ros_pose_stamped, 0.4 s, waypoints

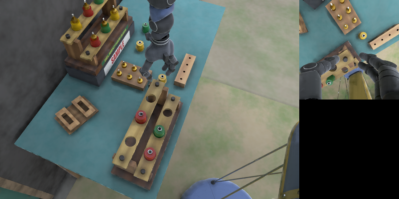R 618 -280 223, -2 0 -100, -57 -82 1, 55, tips 0 -40 177, 15 39 178, -15 38 178. Base. Camera 425 231 944, 20 -46 -86, -90 -43 2
pose: {position: {x: 0.6181, y: -0.2800, z: 0.2230}, orientation: {x: 0.954, y: -0.299, z: -0.008, w: 0.003}}
gripper: {position: 0.0555}
thumb: {thumb_x: 0.0000, thumb_y: -0.0395, thumb_z: 0.1770}
index: {index_x: 0.0152, index_y: 0.0387, index_z: 0.1783}
middle: {middle_x: -0.0152, middle_y: 0.0381, middle_z: 0.1781}
base: {forward: 0.0000, left: 0.0000, turn_left: 0.000}

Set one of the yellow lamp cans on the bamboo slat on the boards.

pose: {position: {x: 0.6371, y: -0.3765, z: 0.1483}, orientation: {x: 0.909, y: -0.417, z: -0.001, w: 0.000}}
gripper: {position: 0.0557}
index: {index_x: 0.0152, index_y: 0.0388, index_z: 0.1782}
middle: {middle_x: -0.0152, middle_y: 0.0389, middle_z: 0.1780}
